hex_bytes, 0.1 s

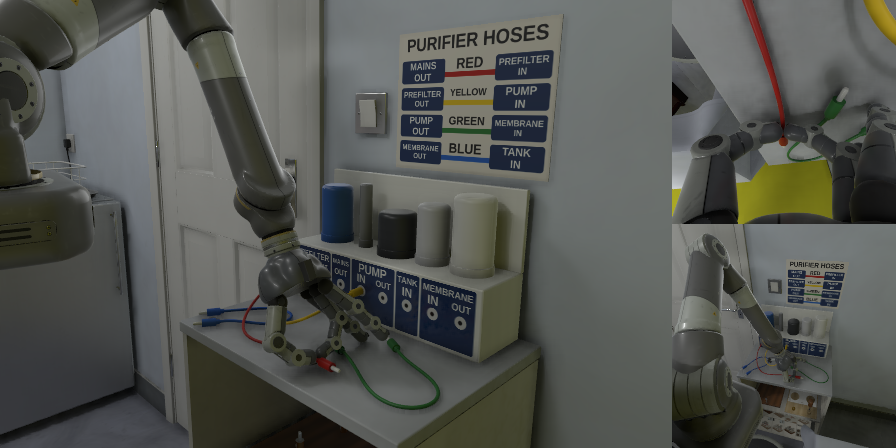R -27 378 759, 32 90 -28, 80 -9 60, 1, tips 0 -14 159, 30 112 167, 0 10 161, -30 111 168. Camera 394, 0 21 98, 100 0 0

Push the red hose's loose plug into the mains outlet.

7AD81E724800800800FFF8008008008007EC80C8008008008007E1815
